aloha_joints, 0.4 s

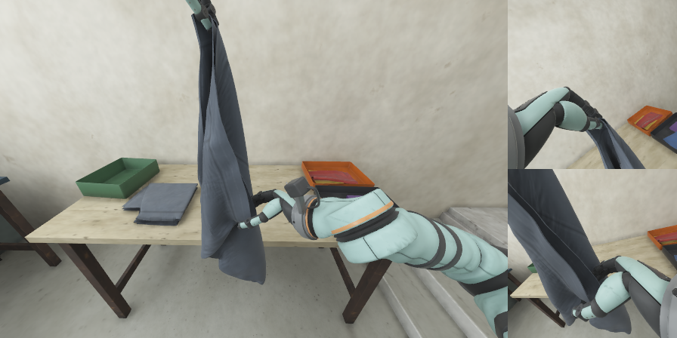R joints 74 49 -37 136 75 -90 156, 441 13 1112, 8 87 -48, 98 -16 -12, 56, tips 13 5 105, 18 73 105, 3 74 105. L joints 124 58 -43 86 107 -95 85, 509 67 1426, 38 -47 -80, -86 13 -49, 0, tips 12 -33 106, 18 -43 106, 3 -43 106. Torso joints 200. Base. Head 0 18. Camera 184 0 1351, 88 0 -48, 0 -100 0
[2.171, 1.013, -0.749, 1.498, 1.876, -1.651, 1.486, 0.00, 0.012, -0.033, 0.106, 0.018, -0.043, 0.106, 0.003, -0.043, 0.106, 1.296, 0.857, -0.647, 2.371, 1.316, -1.579, 2.716, 0.70, 0.013, 0.005, 0.105, 0.018, 0.073, 0.105, 0.003, 0.074, 0.105, 0.200, 0.000, 0.000, 0.000, 0.000, 0.315]

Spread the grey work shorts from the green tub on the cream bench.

[2.172, 1.013, -0.749, 1.497, 1.877, -1.651, 1.486, 0.00, 0.015, -0.058, 0.095, 0.016, -0.026, 0.098, 0.004, -0.034, 0.102, 1.313, 0.878, -0.626, 2.363, 1.356, -1.575, 2.706, 0.70, 0.013, 0.005, 0.104, 0.018, 0.074, 0.105, 0.003, 0.074, 0.106, 0.200, 0.000, 0.000, 0.000, 0.000, 0.316]
